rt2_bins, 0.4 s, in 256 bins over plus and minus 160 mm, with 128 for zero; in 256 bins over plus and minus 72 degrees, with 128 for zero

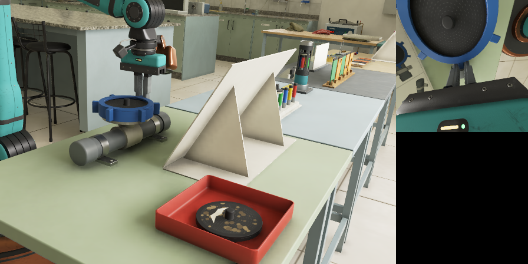R 582 34 114, 0 2 -100, -99 -12 0, 11. Camera 1183 -813 386, -43 84 -33, 88 47 7

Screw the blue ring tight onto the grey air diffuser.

0 164 120 129 128 128 70 254
